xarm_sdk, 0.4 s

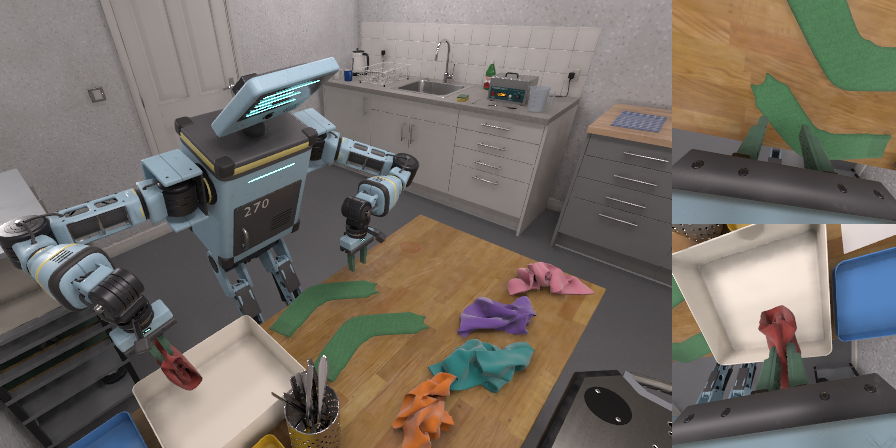R 327 -476 978, 0 14 -99, 1 -99 -14, 10. L 359 138 883, 0 0 -100, 0 -100 0, 45. Base. Camera 1000 -560 1651, -61 58 -54, 71 71 -4
right.set_servo_cartesian([327.3, -475.7, 978.1, -172.1, 0.0, 0.4])
right.set_gripper_position(80)
left.set_servo_cartesian([359.2, 137.5, 883.5, -179.9, -0.2, 0.1])
left.set_gripper_position(345)
base.move(0.0, 0.0, 0.0)

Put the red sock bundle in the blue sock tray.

right.set_servo_cartesian([327.3, -476.0, 978.0, -172.1, 0.0, 0.4])
right.set_gripper_position(40)
left.set_servo_cartesian([359.3, 137.1, 883.4, -179.9, -0.2, 0.1])
base.move(0.0, -17.8, 0.0)
